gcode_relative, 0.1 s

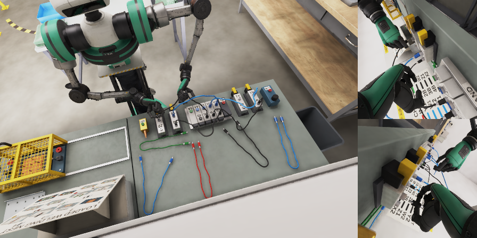R 387 146 106, 99 0 -13, 0 100 -1, 1, tips 18 35 106, 21 57 107, 7 45 63, -10 43 56, -22 42 51. L 343 358 116, 91 33 -24, -34 94 0, 12, tips 17 -28 107, 17 -66 108, 6 -43 74, -10 -40 66, -21 -39 59. Base. Camera 888 234 992, -46 3 -89, 25 96 -9

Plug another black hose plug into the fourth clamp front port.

T1 G91 G1 X0.1 Y0.3 Z-0.6 A0.7 B-0.4 C0.0 S0.0
T2 G91 G1 X0.0 Y0.0 Z0.0 A0.0 B0.0 C0.0 S11.7
